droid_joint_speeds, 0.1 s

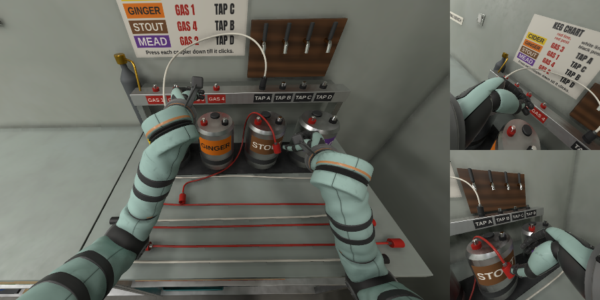R joints 38 20 -9 135 34 -120 126, 561 -204 210, 65 42 -63, 62 -77 12, 36, tips 13 15 105, 18 64 106, 3 63 106. L joints 57 7 -16 118 14 -104 139, 627 46 326, 78 -57 -27, -60 -80 -4, 0, tips 12 -52 98, 17 -37 102, 4 -34 100. Torso joints 174. Base. Head 0 32. Camera 215 -20 531, 70 1 -71, 0 -100 -2

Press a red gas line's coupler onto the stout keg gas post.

[0.00, -0.18, -0.19, -0.12, -0.29, -0.30, 0.23, 0.51, 0.000, 0.000, 0.000, 0.000, 0.000, 0.000, 0.000, 0.000, 0.000, 0.00, 0.00, -0.01, 0.00, -0.01, 0.00, 0.00, 1.00, 0.000, 0.000, 0.000, 0.000, 0.000, 0.000, 0.000, 0.000, 0.000, 0.001, 0.000, 0.000, 0.00, 0.00, 0.00]
